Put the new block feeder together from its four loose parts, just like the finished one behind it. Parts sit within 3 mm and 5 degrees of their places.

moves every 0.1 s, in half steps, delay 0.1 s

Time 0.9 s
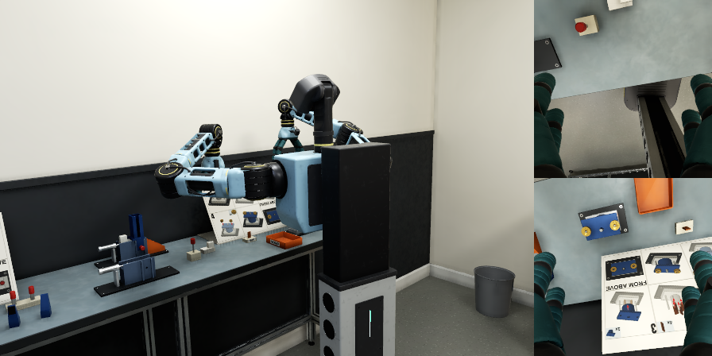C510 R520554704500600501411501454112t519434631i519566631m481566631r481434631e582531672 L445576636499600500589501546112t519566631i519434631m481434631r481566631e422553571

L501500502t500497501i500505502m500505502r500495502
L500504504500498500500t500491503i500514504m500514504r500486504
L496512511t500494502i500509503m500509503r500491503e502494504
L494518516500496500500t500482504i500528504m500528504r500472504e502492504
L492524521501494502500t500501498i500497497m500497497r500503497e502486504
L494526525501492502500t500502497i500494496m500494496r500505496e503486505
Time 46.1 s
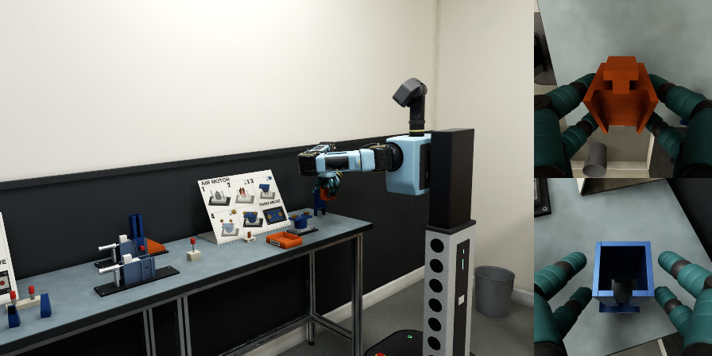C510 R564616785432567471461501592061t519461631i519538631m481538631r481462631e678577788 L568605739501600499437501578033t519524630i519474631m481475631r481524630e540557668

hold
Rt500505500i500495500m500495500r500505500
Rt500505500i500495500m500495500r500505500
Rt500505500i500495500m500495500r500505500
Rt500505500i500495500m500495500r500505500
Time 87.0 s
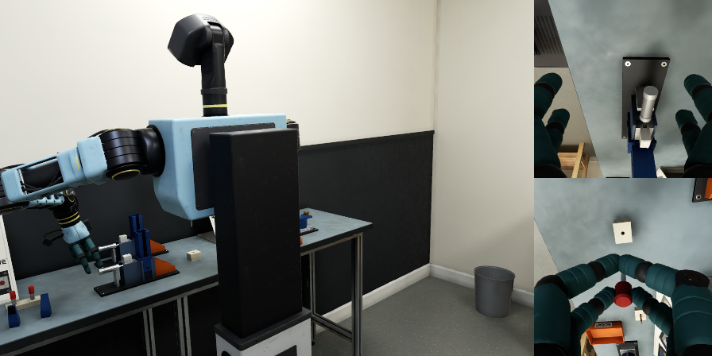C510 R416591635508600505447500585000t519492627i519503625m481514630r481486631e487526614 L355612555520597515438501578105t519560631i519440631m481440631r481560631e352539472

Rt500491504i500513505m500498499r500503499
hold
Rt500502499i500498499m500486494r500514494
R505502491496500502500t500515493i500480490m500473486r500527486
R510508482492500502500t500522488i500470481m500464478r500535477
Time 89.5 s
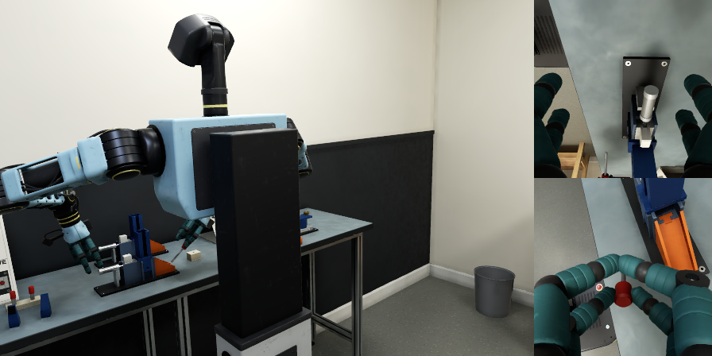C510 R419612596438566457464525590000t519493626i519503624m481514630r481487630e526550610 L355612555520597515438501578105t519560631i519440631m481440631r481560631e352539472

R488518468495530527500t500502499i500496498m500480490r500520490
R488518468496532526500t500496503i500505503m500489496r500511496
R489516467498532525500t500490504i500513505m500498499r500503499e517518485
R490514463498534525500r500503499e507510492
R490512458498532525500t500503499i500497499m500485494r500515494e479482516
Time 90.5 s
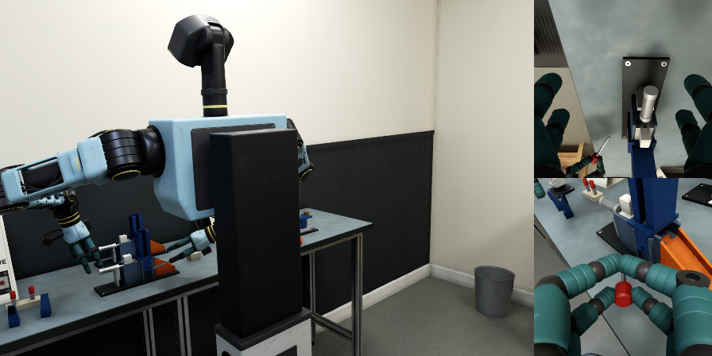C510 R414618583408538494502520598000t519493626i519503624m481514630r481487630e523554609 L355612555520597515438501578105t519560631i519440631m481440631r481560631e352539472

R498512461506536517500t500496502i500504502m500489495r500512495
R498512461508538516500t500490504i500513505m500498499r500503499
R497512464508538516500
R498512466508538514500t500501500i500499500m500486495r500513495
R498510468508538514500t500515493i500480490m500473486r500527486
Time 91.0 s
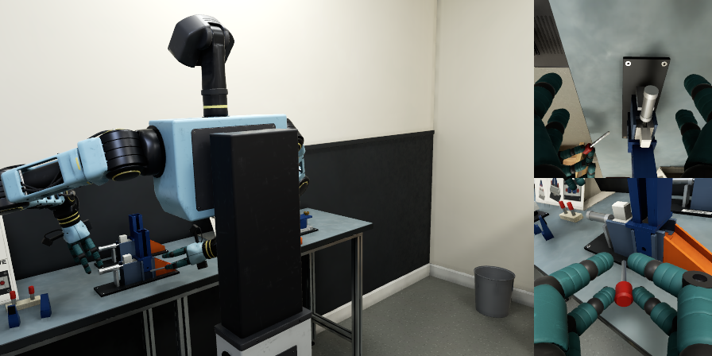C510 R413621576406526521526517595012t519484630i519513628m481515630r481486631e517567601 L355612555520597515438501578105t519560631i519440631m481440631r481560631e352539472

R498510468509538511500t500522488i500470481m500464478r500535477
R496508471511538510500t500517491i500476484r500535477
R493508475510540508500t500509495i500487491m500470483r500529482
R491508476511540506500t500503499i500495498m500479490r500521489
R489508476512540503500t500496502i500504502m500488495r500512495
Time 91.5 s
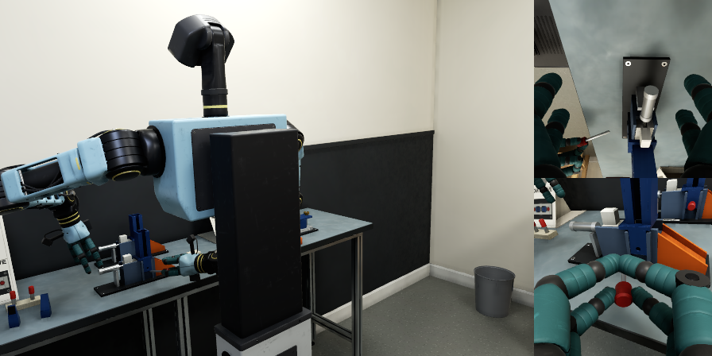C510 R412623571414517549551513585000t519492626i519503624m481514630r481487630e510579587 L355612555520597515438501578105t519560631i519440631m481440631r481560631e352539472

R487506477514538502500t500490504i500513505m500497499r500502499 L502498499
R486504480515538500500r500503499
R487502482514534498500t500501500i500499500m500487495r500514495
R488502483514532496500t500515493i500480490m500473486r500527486
R492500486509526496500t500522488i500470481m500464478r500536477
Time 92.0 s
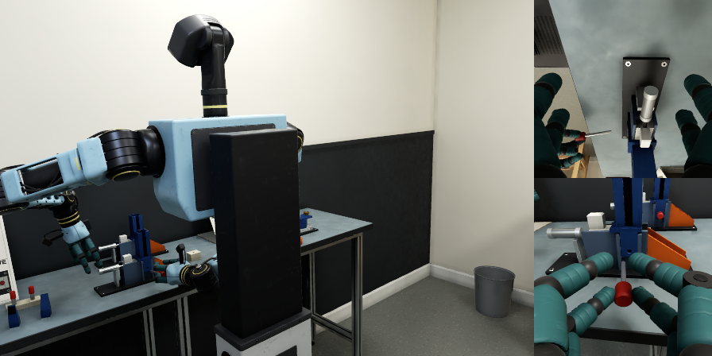C510 R409624567430511571572504570001t519489628i519507626m481515630r481486630e500586571 L355612555520597515438501578105t519560631i519440631m481440631r481560631e352539472

R495498489507520497500i500476484
Rt500509496i500487492m500471483r500530483
Rt500503499i500495497m500479489r500521489
Rt500496502i500504502m500488495r500512495
Rt500490504i500513505m500498499r500503499
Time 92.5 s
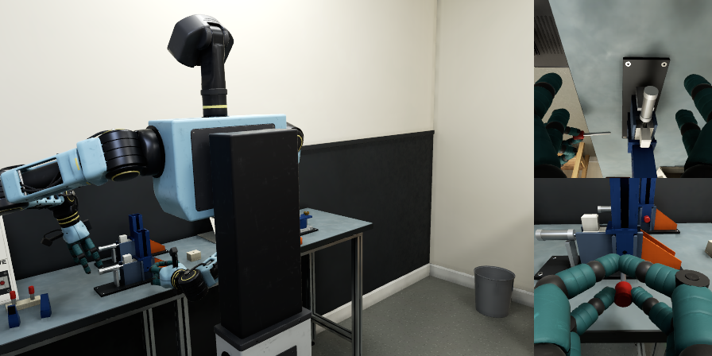C510 R408624566437509577578501563000t519491627i519504625m481514630r481486631e496587566 L355612555520597515438501578105t519560631i519440631m481440631r481560631e352539472

Rr500503499
Rt500501500i500499500m500487495r500514495
Rt500515493i500481490m500473486r500527486
Rt500523488i500470481m500464478r500535477
Rt500517490i500476484
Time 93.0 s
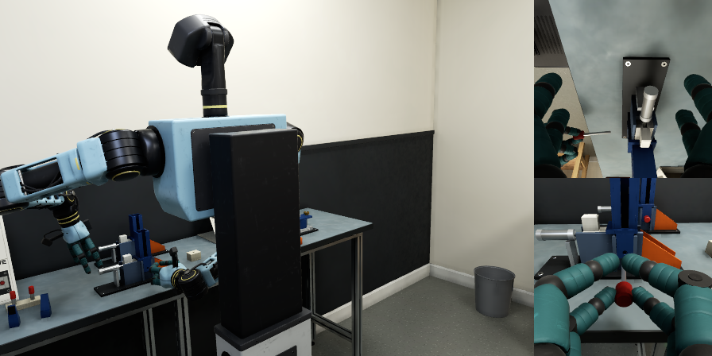C510 R408624566437509577578501563000t519492626i519503624m481514630r481487630e496587566 L355612555520597516438501578105t519560631i519440631m481440631r481560631e352539472

R499500503t500510495i500486491m500469482r500530482
R498502505503502501500t500503499i500494497m500477489r500522489
R494504511503502503500t500497501i500503501m500487494r500513494
R493506514506500504500t500491504i500513505m500496499r500503499
R490506518507500506500t500491503i500513505m500497499r500503499
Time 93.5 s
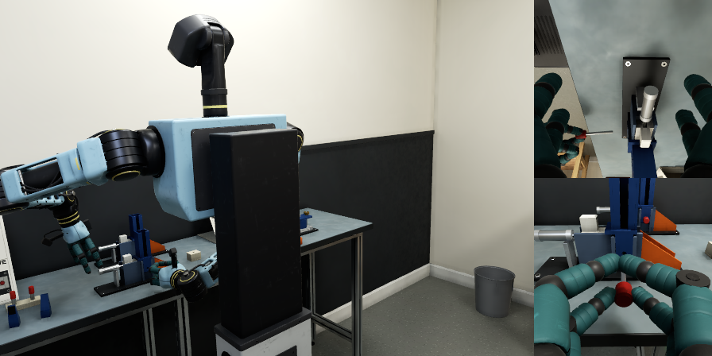C510 R407625567438507578578501563001t519489628i519506626m481515630r481486631e495587566 L355612555520597516438501578105t519560631i519440631m481440631r481560631e352539472

R490508518508500507500t500499501i500503501m500489496r500510496
R490508518508500507500t500512494i500483491m500475487r500525487
R491508515507500506500t500522488i500469480m500464477r500536477
R492504512t500518490i500474483
R495504509503500503500t500510495i500485491m500469482r500531481
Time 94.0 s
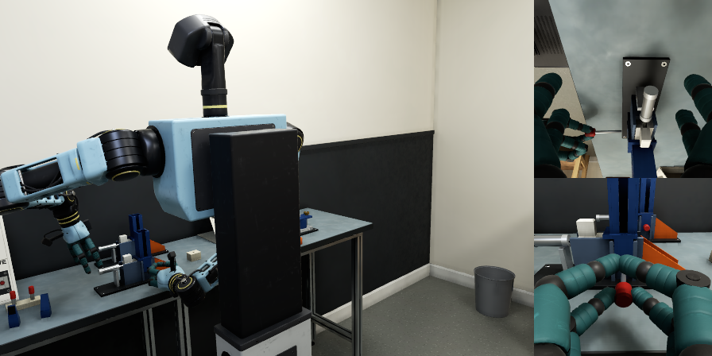C510 R405626571437500578578500563000t519493626i519502624m481514630r481487630e492586564 L355612555520597515438501578105t519560631i519440631m481440631r481560631e352539472

Rt500504498i500494497m500477488r500523488
Rt500497502i500503502m500486494r500514494
Rt500491504i500512505m500496499r500504499
Rt500491503i500513505m500497499r500503499
Rt500499500i500503501m500489496r500511496
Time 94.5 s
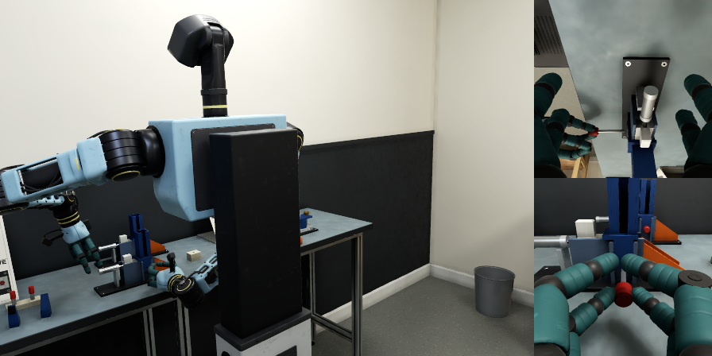C510 R404626571437499578578500563009t519485629i519511628m481515631r481485631e491586564 L355612555520597516438501578105t519560631i519440631m481440631r481560631e352539472

Rt500513494i500483491m500475487r500525487
Rt500522489i500470481m500464478r500536477
Ri500474484m500465478
R503498501t500509495i500486491m500470482r500530482
R503498501501498502500t500503499i500495497m500478489r500522489
R503498503503498503500t500497502i500504502m500487495r500513495
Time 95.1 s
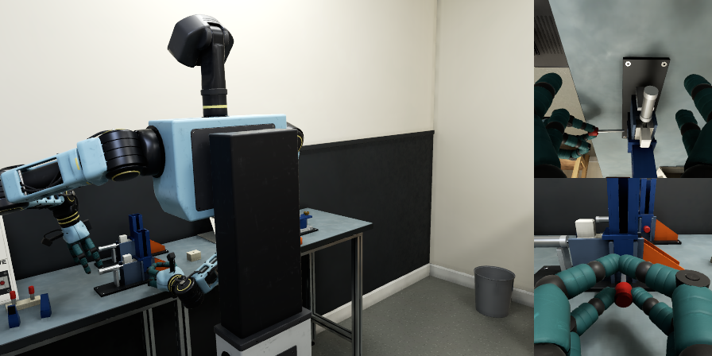C510 R404626572437499578578500563000t519492626i519503624m481514630r481486630e491586564 L355612555520597516438501578105t519560631i519440631m481440631r481560631e352539472

Rt500491504i500513505m500497499r500503499
R503498501t500491503m500497499r500503499
Rt500497501i500504502m500492497r500509497
Rt500512495i500483492m500476488r500525488
Rt500523487i500468479m500463476r500537475
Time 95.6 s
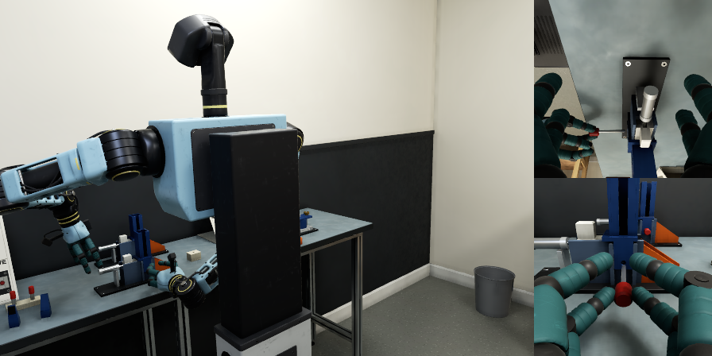C510 R404626572437497577577500563006t519487629i519509627m481515630r481486631e491586564 L355612555520597516438501578105t519560631i519440631m481440631r481560631e352539472

Rt500522487i500470479m500461473r500538473
Rt500514492i500480486m500464476r500536476
Rt500507496i500489493m500471483r500528483
Rt500501499i500497498m500479490r500520490
Rt500495503i500506503m500489496r500511496
Rt500490504i500514506m500497499r500502499
hold
Rt500501500i500501500m500488495r500512495
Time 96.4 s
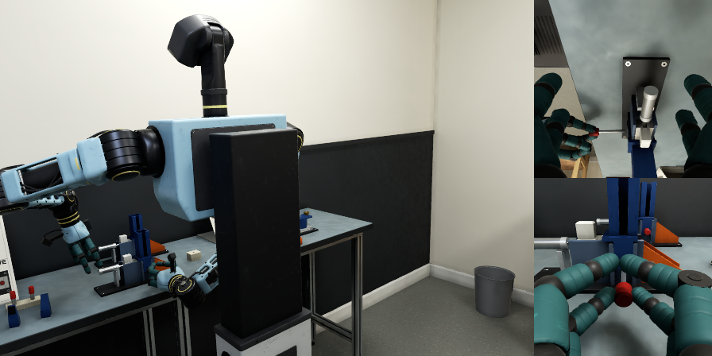C510 R404626572437497577577500563008t519485629i519510627m481515631r481485631e491586564 L355612555520597516438501578105t519560631i519440631m481440631r481560631e352539472

Rt500516493i500480489m500473486r500528485
Rt500525486i500466477m500461474r500539473
Rt500520488i500472480m500462474
Rt500510494i500484490m500468480r500532480
Rt500504498i500493496m500476487r500525487
Rt500498501i500501501m500484493r500516493
Rt500492504i500511505m500494498r500506498
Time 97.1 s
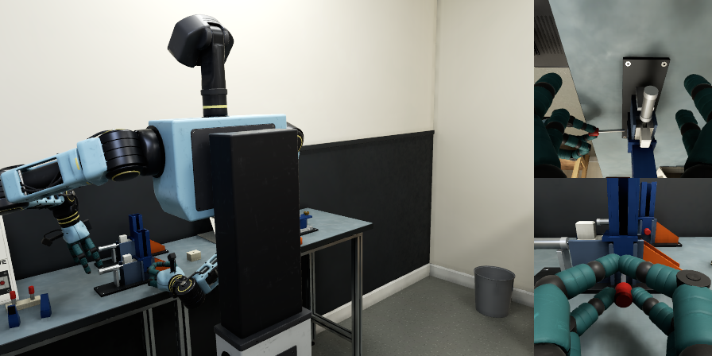C510 R404626572437497577577500563000t519491626i519503624m481514630r481486630e491586564 L355612555520597516438501578105t519560631i519440631m481440631r481560631e352539472

Rt500490504i500514505m500498499r500503499
Rt500495502i500508503m500494498r500507497
Rt500510495i500487493m500477489r500523488
Rt500523488i500469481m500464477r500536477
Rt500523487i500469479m500461474r500538474
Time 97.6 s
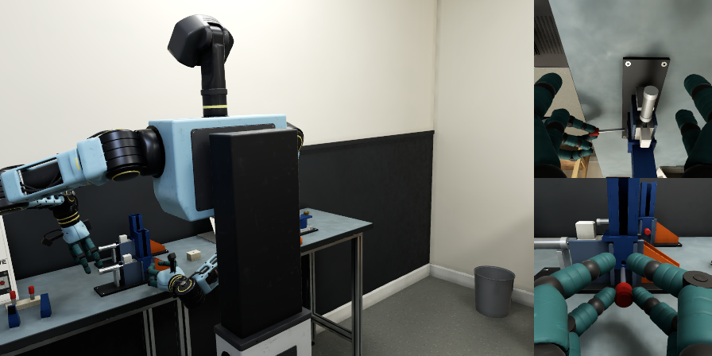C510 R404626572437497577577500563000t519492626i519503624m481514630r481487630e491586564 L355612555520597516438501578105t519560631i519440631m481440631r481560631e352539472

Rt500514492i500480486m500463475r500536475
Rt500508496i500488493m500470483r500529483
Rt500502500i500497499m500479490r500521490
Rt500496502i500506503m500488495r500512495
Rt500490504i500514505m500497499r500502499
Ri500513505m500497499
Rt500502499i500498499m500485494r500515494
Rt500517491i500477487m500470483r500530483
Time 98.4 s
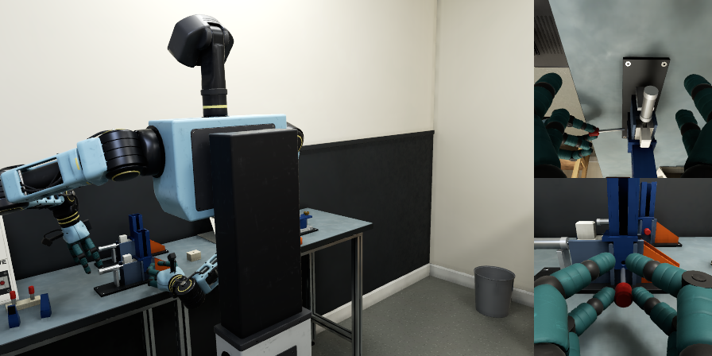C510 R404626572437497577577500563014t519483630i519514628m481515631r481485630e491586564 L355612555520597516438501578105t519560631i519440631m481440631r481560631e352539472

Rt500525486i500466477m500461473r500539473
Rt500518490i500474482m500462474r500538474
Rt500511495i500484490m500467480r500533480
Rt500505498i500492496m500475487r500525487
Rt500499501i500501501m500483493r500517493
Rt500493503i500510504m500493497r500507497
Rt500490504i500514505m500497499r500503499
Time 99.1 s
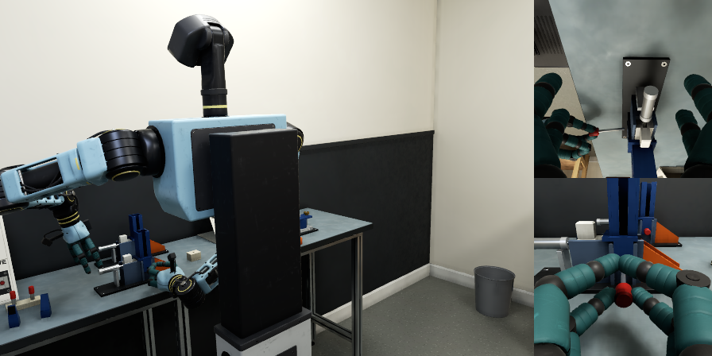C510 R404626572437497577577500563000t519490627i519505625m481515630r481486630e491586564 L355612555520597515438501578105t519560631i519440631m481440631r481560631e352539472

Rt500494503i500509504m500495499r500505499
Rt500509496i500489494m500479490r500521490
Rt500522488i500471482m500465478r500535478
Rt500523486i500468478m500461473r500538473
Rt500514491i500478485m500463474r500537474
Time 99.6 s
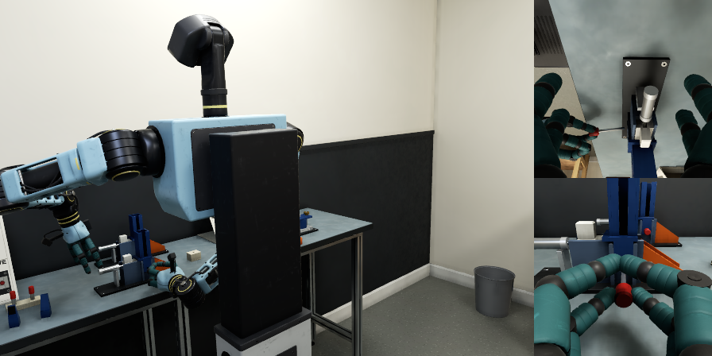C510 R404626572437497577577500563000t519492626i519503623m481514630r481487630e491586564 L355612555520597516438501578105t519560631i519440631m481440631r481560631e352539472

Rt500508496i500487492m500470482r500530482
Rt500502499i500495498m500478489r500522489
Rt500496502i500504502m500487495r500513495
Rt500490504i500514506m500497499r500503499
Rm500497499r500503499
Rt500498501i500503501m500490496r500510496
Rt500514494i500482490m500474487r500526486
Rt500524487i500467478m500462475r500538474
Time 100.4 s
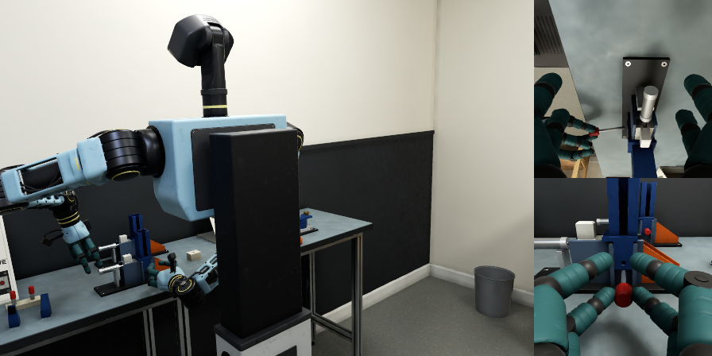C510 R404626572437497577577500563011t519485629i519512628m481515630r481486631e491586564 L355612555520597516438501578105t519560631i519440631m481440631r481560631e352539472

Rt500521488i500471480m500462474r500538474
Rt500513492i500481487m500464476r500536476
Rt500507496i500489494m500471484r500528484
Rt500501499i500498499m500480490r500520490
Rt500495503i500507504m500489496r500511496
Rt500490504i500515506m500497499r500502499
Ri500513505m500497499
Rt500503498i500496498m500483493r500517493
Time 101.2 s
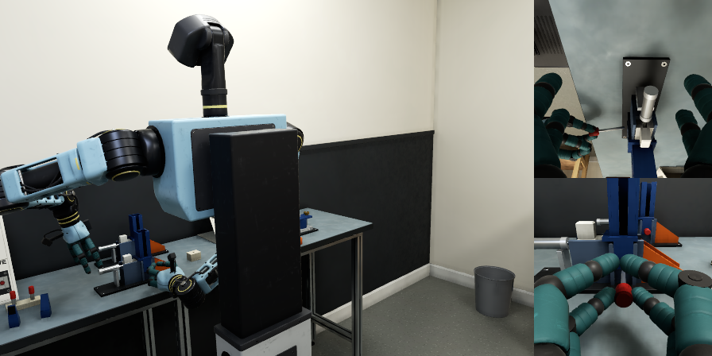C510 R404626572437497577577500563009t519485629i519511627m481515631r481485631e491586564 L355612555520597516438501578105t519560631i519440631m481440631r481560631e352539472

Rt500518491i500475486m500469482r500532482
Rt500525486i500466477m500461473r500539473
Rt500518491i500475483
Rt500510495i500486491m500468481r500531481
Rt500504499i500494497m500476488r500524488
Rt500498502i500503502m500485494r500515494
Rt500491504i500512505m500495498r500505498
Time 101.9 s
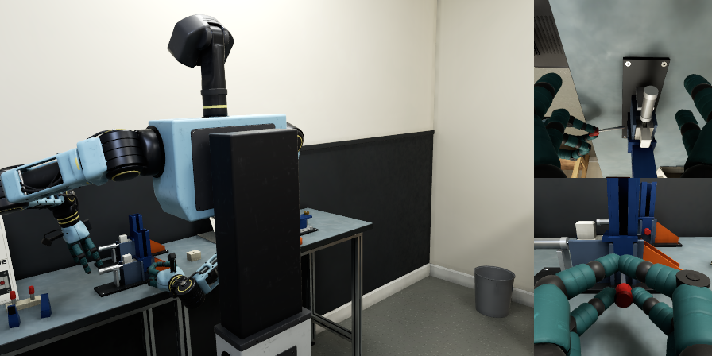C510 R404626572437497577577500563000t519491627i519504624m481514630r481486630e491586564 L355612555520597516438501578105t519560631i519440631m481440631r481560631e352539472

Rt500490503i500513505m500497499r500503499
Rt500498500i500504501m500490496r500510496
Rt500513494i500483491m500474487r500526487
Rt500524487i500468478m500462474r500538474
Rt500521488i500471480m500462473r500538473
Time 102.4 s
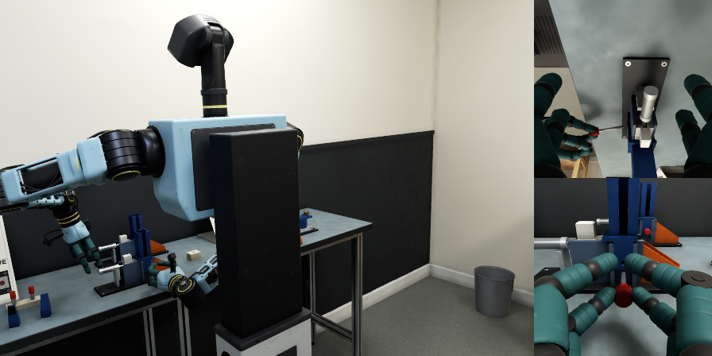C510 R404626572437497577577500563000t519493626i519503624m481514630r481487630e491586564 L355612555520597516438501578105t519560631i519440631m481440631r481560631e352539472

Rt500511494i500483489m500467479r500533479
Rt500505498i500492496m500475487r500525486
Rt500499501i500501501m500483493r500517493
Rt500492503i500510504m500493497r500507497
Rt500490504i500514505m500497499r500502499
Rt500494503i500509504m500495498r500505498
Rt500509497i500488495m500479490r500521490
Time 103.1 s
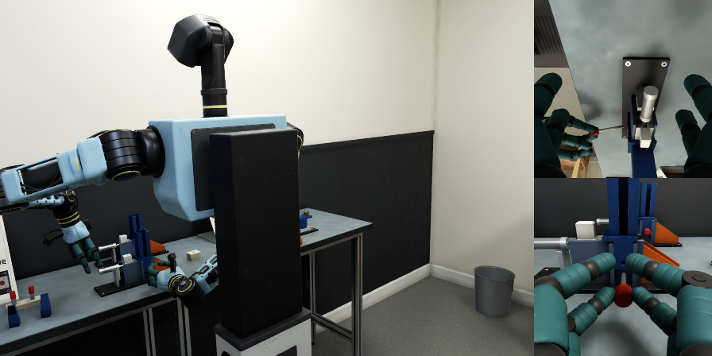C510 R404626572437497577577500563014t519484630i519514628m481515631r481485631e491586564 L355612555520597516438501578105t519560631i519440631m481440631r481560631e352539472

Rt500522488i500470482m500465478r500535478
Rt500523486i500468478m500462474r500539473
Rt500515491i500479484m500463475r500537474
Rt500508496i500487492m500470483r500530482
Rt500502499i500496497m500478489r500522489
Rt500496502i500505502m500487495r500513495
Rt500490504i500514505m500497499r500503499
Ri500513505m500497499r500503499
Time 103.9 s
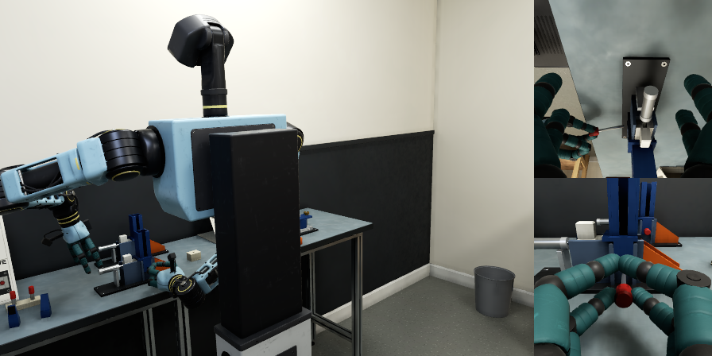C510 R404626572437497577577500563000t519490627i519505625m481515630r481486631e491586564 L355612555520597516438501578105t519560631i519440631m481440631r481560631e352539472

Rt500497501i500504502m500492497r500508497
Rt500513494i500483492m500475488r500525488
Rt500524487i500468479m500463476r500537475
Rt500522488i500470480m500462474r500538473
Rt500515491i500479485
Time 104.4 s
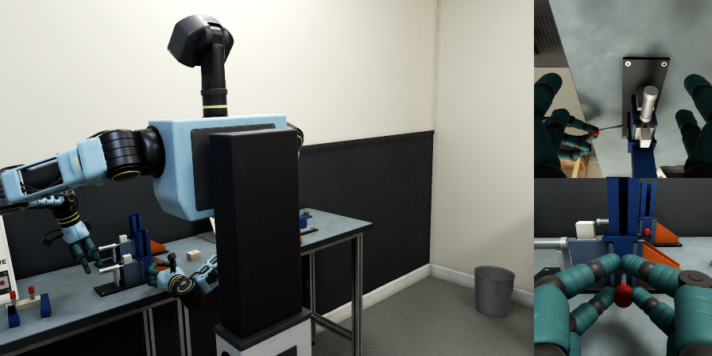C510 R404626572437497577577500563000t519493626i519503623m481514630r481487630e491586564 L355612555520597516438501578105t519560631i519440631m481440631r481560631e352539472

Rt500509496i500486492m500468481r500531481
Rt500503499i500494497m500476488r500523488
Rt500497502i500503502m500485494r500515494
Rt500491504i500512505m500495498r500505498
Rt500490504i500514505m500497499r500503499
Rt500498501i500504502m500490496r500510496
Rt500513494i500483491m500474487r500526487
Rt500524486i500467478m500462474r500538474
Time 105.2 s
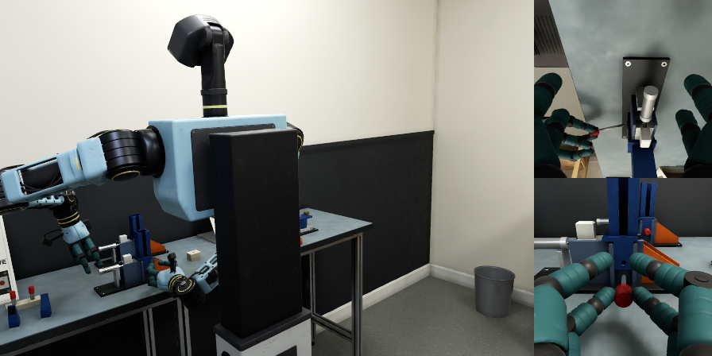C510 R404626572437497577577500563011t519485630i519512628m481515630r481486631e491586564 L355612555520597516438501578105t519560631i519440631m481440631r481560631e352539472

Rt500521488m500462474r500538473
Rt500513493i500482488m500465477r500535477
Rt500506497i500490494m500472485r500528484
Rt500501500i500499500m500481491r500519491
Rt500494502i500507503m500490496r500510496
Rt500490504i500514506m500497499r500502499
Rm500497499r500503499
Rt500505498i500494497m500482492r500518492
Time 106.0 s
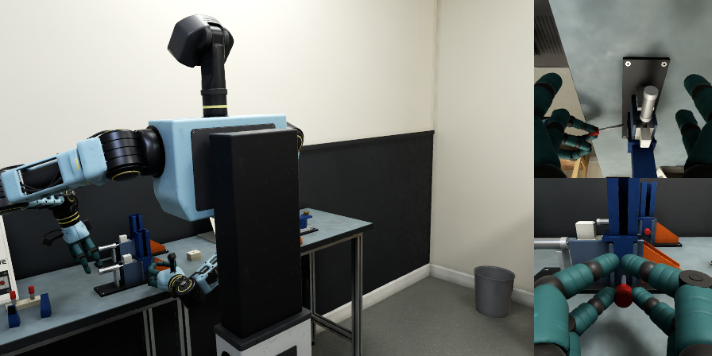C510 R404626572437497577577500563009t519485629i519511627m481515630r481485631e491586564 L355612555520597516438501578105t519560631i519440631m481440631r481560631e352539472

Rt500519490i500474484m500468481r500533480
Rt500524486i500467477m500461474r500539473
Rt500516491i500477484m500462474
Rt500509495i500486491m500468481r500531480
Rt500503499i500494497m500477488r500524488
Rt500497502i500503502m500485494r500515494
Rt500491504i500512505m500495498r500505498
Rt500490504i500514505m500498499r500503499
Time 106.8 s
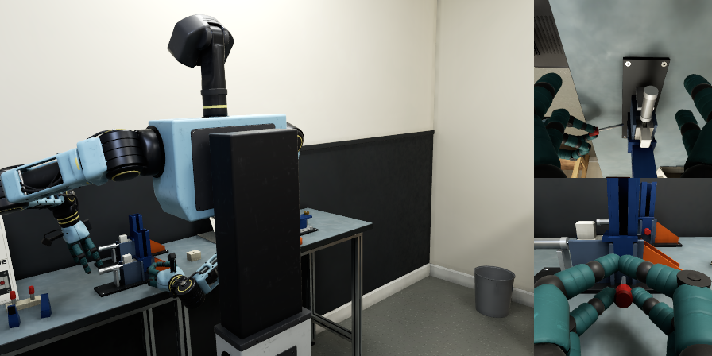C510 R404626572437497577577500563000t519490627i519504624m481514630r481486631e491586564 L355612555520597516438501578105t519560631i519440631m481440631r481560631e352539472

R504498498501500502500t500495502i500507503m500494498r500507497
R504496498503500503500t500511495i500486493m500477489r500523489
R504494498505500506500t500523488i500469481m500464477r500536477
R504492498508500507500t500523487i500469479m500461474r500538474
R501492497510500508500t500514492i500480486m500463475r500536475
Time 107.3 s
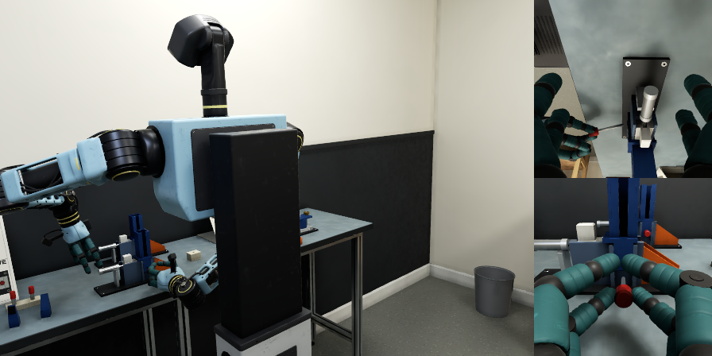C510 R404626572437494577577501563000t519493626i519503623m481514630r481487630e491586564 L355612555520597515438501578105t519560631i519440631m481440631r481560631e352539472

R501490497513500509500t500508496i500489493m500471483r500529483
R501490497514500511500t500502500i500497499m500479490r500521490
R504490498511500510500t500495502i500506503m500488495r500512495
R504492498509500509500t500489504i500514506m500498499r500502499
R504492498507500506500m500497499r500503499
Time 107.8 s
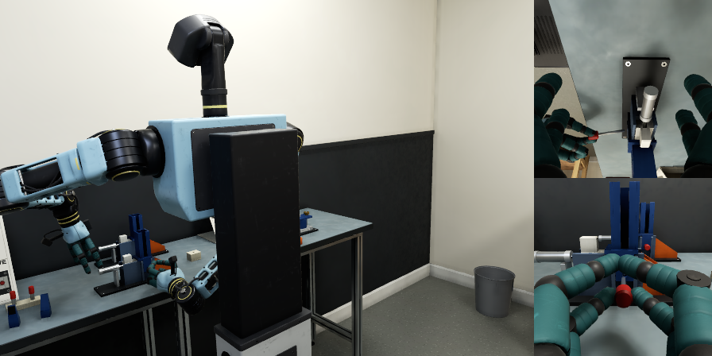C510 R404624571437483576577500563000t519490627i519505625m481515630r481486630e488586561 L355612555520597515438501578105t519560631i519440631m481440631r481560631e352539472

R504494500504500505500t500502499i500498499m500485494r500515494
R503498501t500518492i500477487m500470484r500530483
Rt500525486i500466477m500461474r500539473
Rt500518490i500474482
Rt500511494i500484489m500467479r500533479
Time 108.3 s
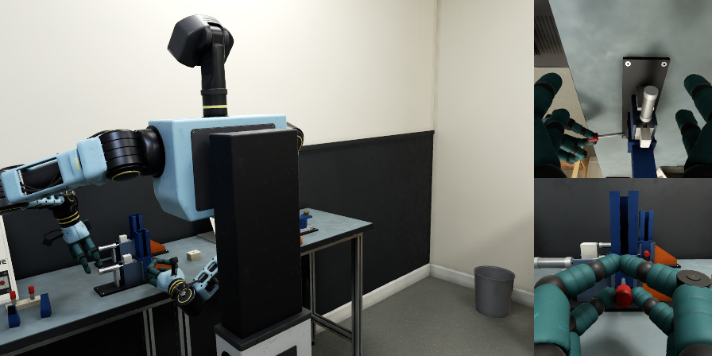C510 R404623571438480576577501564000t519493626i519502623m481514630r481487630e487586560 L355612555520597515438501578105t519560631i519440631m481440631r481560631e352539472

Rt500505498i500492496m500475487r500525487
Rt500499501i500501501m500483493r500517493
Rt500493503i500510504m500493497r500507497
Rt500490504i500514505m500497499r500503499
Rt500494503i500510504m500495498r500505498
Rt500509496i500489495m500479490r500521490
R504500500t500522488i500471482m500465478r500535478
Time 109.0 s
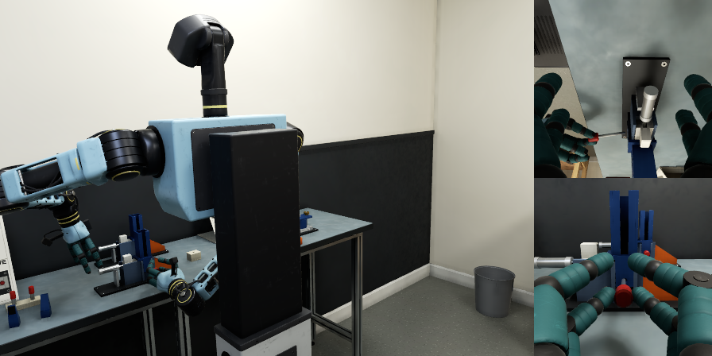C510 R404623571438480576577501563014t519484630i519514628m481515631r481485631e487586560 L355612555520597516438501578105t519560631i519440631m481440631r481560631e352539472

R503502503t500523487i500468478m500461474r500538473
R504502505t500513492i500480486m500464476r500536476
R501502506t500507497i500488493m500472484r500529484
R499500507t500501500i500497498m500480490r500520490
R496498506t500494503i500506503m500489496r500511496
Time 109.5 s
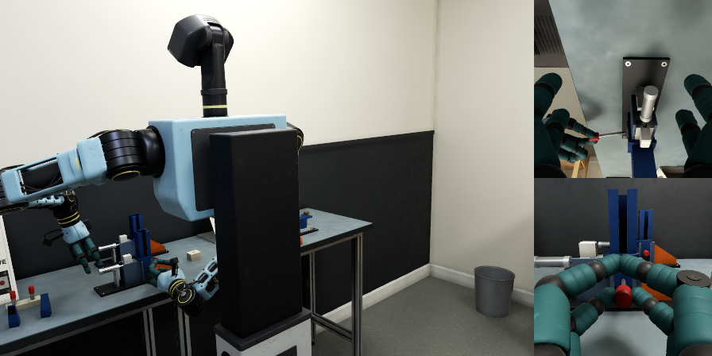C510 R404624572438480576577501563000t519493626i519503624m481514630r481487630e487586560 L355612555520597516438501578105t519560631i519440631m481440631r481560631e352539472

R498498505t500489504i500514505m500498499r500503499
R498500505r500503499
R498500505t500504498i500496498m500483493r500517493
R498500505t500519491i500475486m500468482r500531482
Rt500525486i500466477m500461473r500538473
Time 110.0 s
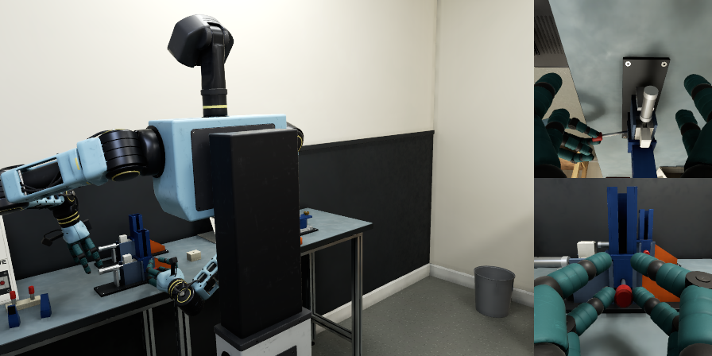C510 R403624573438480576577501564007t519487628i519511627m481515630r481486630e487585560 L355612555520597515438501578105t519560631i519440631m481440631r481560631e352539472

Rt500517490i500475483m500462474r500538473
Rt500510495i500485491m500468481r500532480
Rt500504498i500493496m500476487r500524487
Rt500498501i500502501m500484493r500516493
Rt500492504i500511505m500494498r500506498
Rt500490504i500514506m500497499r500503499
Rt500493503i500511505m500497499r500503499
